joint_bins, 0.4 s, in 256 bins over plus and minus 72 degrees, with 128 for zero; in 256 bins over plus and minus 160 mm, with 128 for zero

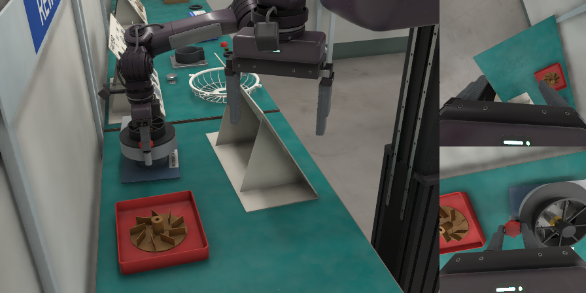R joints 20 24 -7 63 -75 -64 -100, 490 -313 903, 0 0 -100, -16 -99 0, 35. L joints 130 62 -124 136 -79 14 -145, 344 237 1208, 0 0 -100, 82 -57 0, 110. Torso joints 946. Base. Camera 562 795 1514, -20 -84 -50, -97 26 -4

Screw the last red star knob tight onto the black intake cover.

125 120 141 129 132 116 154 1 128 128 128 128 128 128 128 255 128 128 128 128
